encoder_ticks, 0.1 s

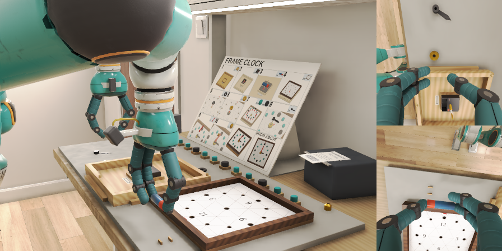R joints 103 96 -74 139 97 -79 -33, 359 -265 80, 1 0 -100, -18 98 0, 39, tips 0 -28 145, 12 23 146, -12 32 147. L joints 135 67 -100 125 -75 72 78, 405 125 106, -1 -1 -100, 100 -6 -1, 28, tips 0 22 145, 12 -23 146, -12 -23 146. Torso joints 378. Base. Camera 121 -825 337, 46 86 -22, 88 -47 -1
3218,3144,1209,3632,3148,1144,1673,39,0,-28,145,12,23,146,-12,32,147,3580,2812,914,3474,1198,2862,2933,28,0,22,145,12,-23,146,-12,-23,146,378,0,0,2048

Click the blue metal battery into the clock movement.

3301,3019,1214,3600,3187,1090,1778,23,0,-20,144,12,21,146,-12,20,145,3583,2822,912,3477,1204,2866,2959,31,0,25,145,12,-24,147,-12,-23,147,377,0,0,2048
